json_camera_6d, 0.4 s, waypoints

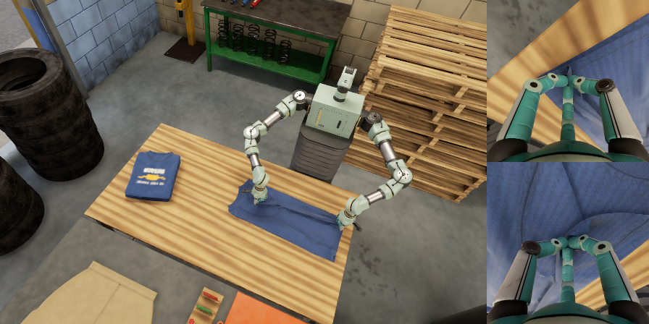R 88 231 1794, -3 60 80, 42 -72 56, 2, tips 0 -9 144, 8 4 144, -8 4 144. L 566 369 1723, -4 60 80, -45 70 -55, 1, tips 0 9 144, 8 -4 143, -7 -4 143. Base. Camera 1604, 4 -60 -80
{"right": {"position": [0.088, 0.231, 1.794], "rotation": [-0.906, -0.356, 0.228, 0.421, -0.717, 0.556], "gripper": 0.002, "thumb": [0.000, -0.009, 0.144], "index": [0.008, 0.004, 0.144], "middle": [-0.008, 0.004, 0.144]}, "left": {"position": [0.566, 0.369, 1.723], "rotation": [0.892, 0.382, -0.242, -0.451, 0.701, -0.553], "gripper": 0.001, "thumb": [0.000, 0.009, 0.144], "index": [0.008, -0.004, 0.143], "middle": [-0.007, -0.004, 0.143]}, "base": [0.000, 0.000, 0.000]}

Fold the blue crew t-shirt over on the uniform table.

{"right": {"position": [0.088, 0.233, 1.794], "rotation": [-0.908, -0.357, 0.218, 0.416, -0.715, 0.562], "gripper": 0.034, "thumb": [0.000, 0.018, 0.124], "index": [-0.025, -0.015, 0.112], "middle": [0.024, -0.015, 0.112]}, "left": {"position": [0.564, 0.372, 1.723], "rotation": [0.896, 0.376, -0.237, -0.442, 0.701, -0.559], "gripper": 0.033, "thumb": [0.000, -0.018, 0.124], "index": [-0.024, 0.014, 0.113], "middle": [0.025, 0.014, 0.112]}, "base": [0.000, 0.000, 0.000]}
